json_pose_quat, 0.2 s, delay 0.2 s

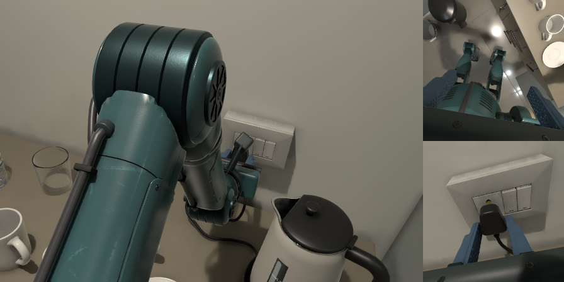R 469 -651 186, 67 -68 -30, -71 -70 0, 37. L 284 -53 459, 0 0 -100, 0 -100 0, 110. Camera 13 -308 640, 69 -41 -59, -46 -89 9
{"right": {"position": [0.469, -0.651, 0.186], "rotation": [0.228, 0.743, -0.311, 0.547], "gripper": 0.037}, "left": {"position": [0.284, -0.053, 0.459], "rotation": [0.001, 1.000, 0.001, 0.000], "gripper": 0.110}}

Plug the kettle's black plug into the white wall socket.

{"right": {"position": [0.479, -0.659, 0.187], "gripper": 0.000}}
